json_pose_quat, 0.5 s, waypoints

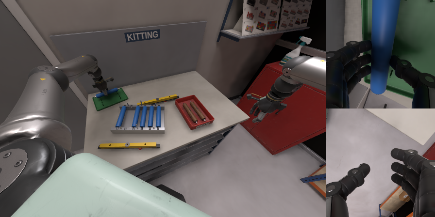R 678 -305 988, 6 -7 -100, 98 -19 8, 32, tips 0 -26 145, 23 24 146, 0 24 146, -23 24 147. L 578 732 907, 18 27 -95, -52 -79 -33, 25, tips 0 22 144, 23 -20 146, 0 -20 146, -23 -20 146. Base. Head 23 48. Camera 129 33 1479, 61 26 -75, 39 -92 0
{"right": {"position": [0.678, -0.305, 0.988], "rotation": [0.048, 0.772, 0.634, 0.000], "gripper": 0.032, "thumb": [0.000, -0.026, 0.145], "index": [0.023, 0.024, 0.146], "middle": [0.000, 0.024, 0.146], "ring": [-0.023, 0.024, 0.147]}, "left": {"position": [0.578, 0.732, 0.907], "rotation": [0.159, -0.945, 0.283, -0.045], "gripper": 0.025, "thumb": [0.000, 0.022, 0.144], "index": [0.023, -0.020, 0.146], "middle": [0.000, -0.020, 0.146], "ring": [-0.023, -0.020, 0.146]}, "base": [0.000, 0.000, 0.000], "head": [0.399, 0.837]}

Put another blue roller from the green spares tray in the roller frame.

{"right": {"rotation": [0.048, 0.772, 0.634, 0.001], "index": [0.023, 0.025, 0.146], "middle": [0.000, 0.025, 0.146]}, "left": {"position": [0.562, 0.683, 0.947], "rotation": [0.128, -0.885, 0.443, -0.060], "gripper": 0.010, "thumb": [0.000, -0.010, 0.127], "index": [0.023, -0.003, 0.140], "middle": [0.000, -0.001, 0.139], "ring": [-0.023, -0.002, 0.140]}}
